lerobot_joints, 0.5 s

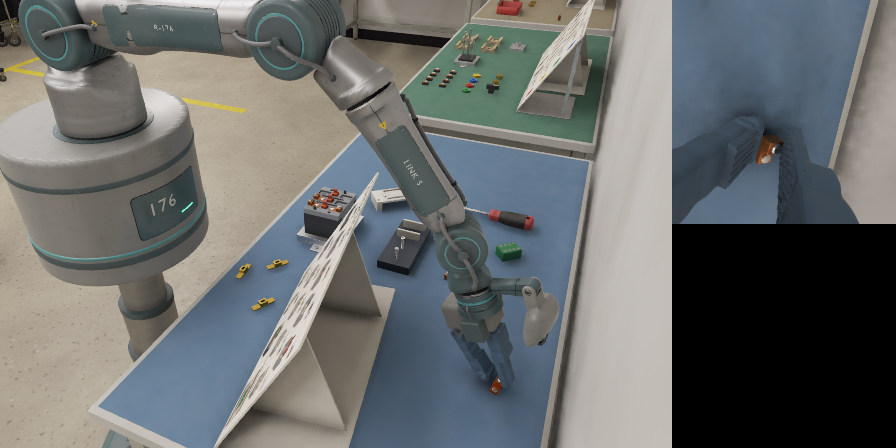R joints -8 81 63 -22 12 122, 789 93 24, 42 -2 -91, 91 -5 42, 19. Torso joints 429. Base. Camera 884 -535 732, -45 69 -57, 84 54 -2
{"j1.pos": -8.5, "j2.pos": 80.6, "j3.pos": 63.4, "j4.pos": -21.9, "j5.pos": 12.4, "j6.pos": 122.0, "grip.pos": 21, "t1.pos": 429.0, "forward.pos": 0.0, "left.pos": 0.0, "turn_left.pos": 0.0}

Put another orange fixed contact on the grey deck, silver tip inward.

{"j1.pos": -8.4, "j2.pos": 81.8, "j3.pos": 62.2, "j4.pos": -21.6, "j5.pos": 12.6, "j6.pos": 121.7, "grip.pos": 21, "t1.pos": 428.9, "forward.pos": 0.3, "left.pos": -0.2, "turn_left.pos": 0.0}
